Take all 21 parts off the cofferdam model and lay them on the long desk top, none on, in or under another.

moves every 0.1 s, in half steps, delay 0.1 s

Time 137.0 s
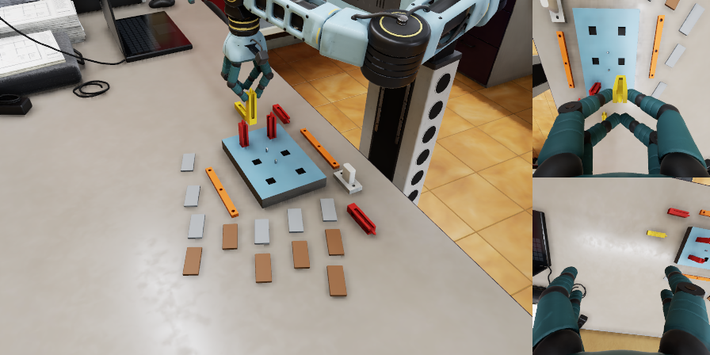C540 R454588540500600500557500418112t519434631i519566631m481566631r481434631e485559604 L491616464498600505409500458013t518513631i519484631m481493628r481505628e552572415

L455522613528500514500
L455526615528500514500
L455528615528500516500
L455530615528500516500
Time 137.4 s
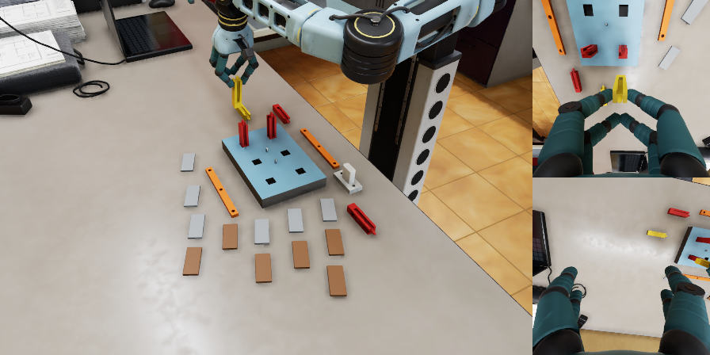C540 R453588540500600500557500418112t519434631i519566631m481566631r481434631e485559604 L483619484492598520409501458013t518513631i519484631m481493628r481505628e545576424

L457534613528500516500
L460550606528500514500t500491497i500514495m500504498r500496498
L464568592528500516500
L473590569527500513500
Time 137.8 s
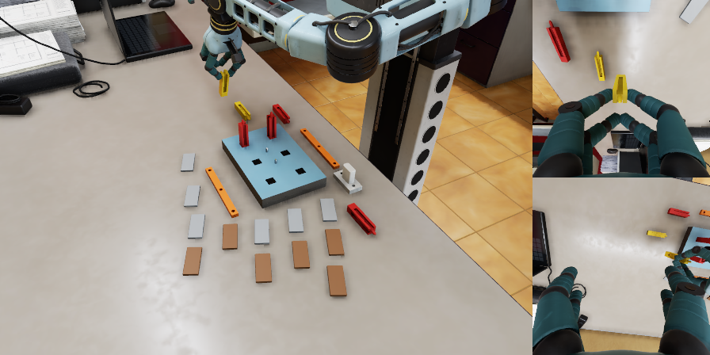C540 R453588540500600500557500418112t519434631i519566631m481566631r481434631e485559604 L474625504485592535409501459013t518513631i519484631m481493628r481505628e541582435

L484602544525500513500
L495598520517498510500i500513495m500503499r500497499
L504584501509498507500t500492497
L513566479i500512495m500502499r500498499
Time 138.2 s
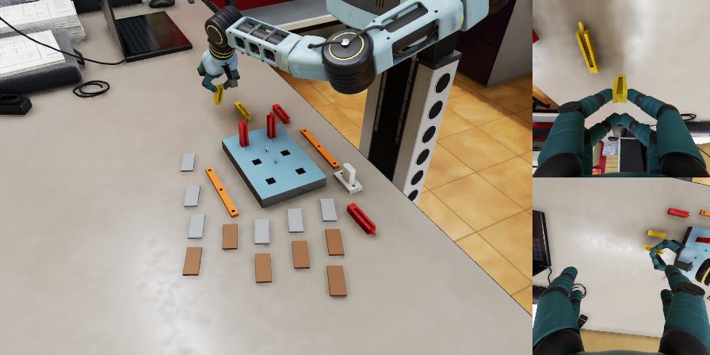C540 R453588540500600500557500418112t519434631i519566631m481566631r481434631e485559604 L470641514479585548409501459013t518513631i519484631m481492628r481505628e543592441

L519556464t500493497i500512496
L521552460i500511496m500502499r500498499
L519554464
L515548474t500492497i500512495m500503499r500497499
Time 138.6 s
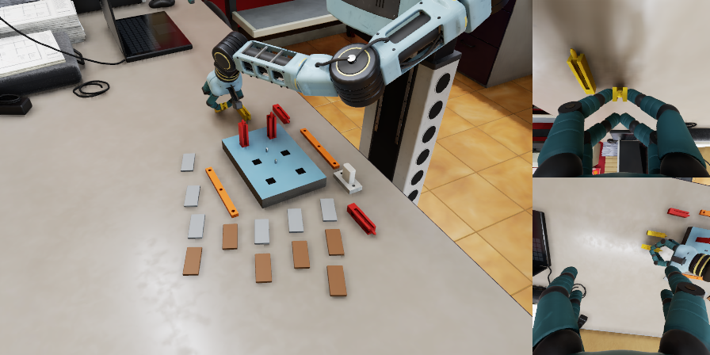C540 R454588540500600500557500418112t519434631i519566631m481566631r481434631e485559604 L472652510478584549409500458013t518513631i519484631m481492628r481505628e547598438

L510540483i500514495m500504498r500496498
L505524493t500491497m500505498r500495498
L502510496i500514495
hold
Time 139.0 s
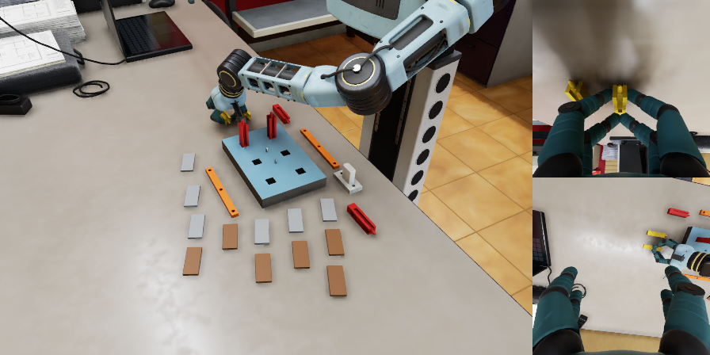C540 R453588540500600500557500418112t519434631i519566631m481566631r481434631e485559604 L474660506478584549409500459013t518513631i519484631m481492628r481505628e549601437

Lm500504498r500496498
Lt500492497i500513495m500503499r500497499
Lt500494498i500510497m500502499r500498499
L502500500t500498499i500503499m500501500r500499500
Lt500501500i500499500m500499500r500501500
Lt500503500i500497500m500497500r500503500
L504492499t500505500i500495500m500495500r500505500
